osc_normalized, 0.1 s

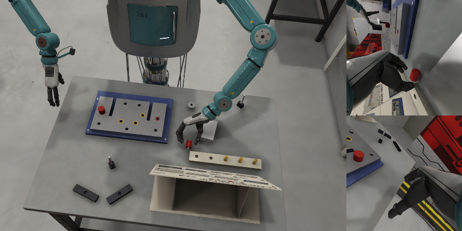R 349 -389 118, 0 0 -100, 100 0 0, 96, tips 15 -12 123, 21 106 124, 4 106 125. L 512 173 44, 63 -9 -77, 14 99 0, 42, tips 15 -18 125, 21 -75 126, 4 -76 125. Base. Camera 1126 83 1180, -54 1 -84, -3 100 4

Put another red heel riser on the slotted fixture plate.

[0.000, 0.000, 0.000, 0.000, 0.000, 0.000, -1.00, 0.000, 0.000, 0.000, 0.000, 0.000, 0.000, 0.000, 0.000, 0.000, 0.003, 0.002, -0.006, 0.000, 0.000, 0.000, 0.12, 0.000, 0.000, 0.000, 0.000, 0.000, 0.000, 0.000, 0.000, 0.000, 0.000, 0.000, 0.000]
